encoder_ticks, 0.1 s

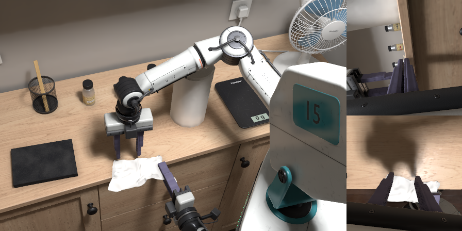R joints 113 29 -123 87 -67 71 101, 516 -177 880, 0 0 -100, -80 -60 0, 51. L joints 68 -2 -128 101 -39 -78 -151, 408 -194 845, 73 -68 -2, -1 1 -100, 2. Torso joints 306. Camera 176 516 1962, 19 -62 -76, -92 -39 9
3333,2381,648,3034,1281,2857,3196,51,2822,2027,590,3201,1606,1165,331,2,306

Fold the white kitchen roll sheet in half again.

3305,2343,653,2974,1288,2857,3199,21,2822,2027,589,3201,1606,1166,332,0,306
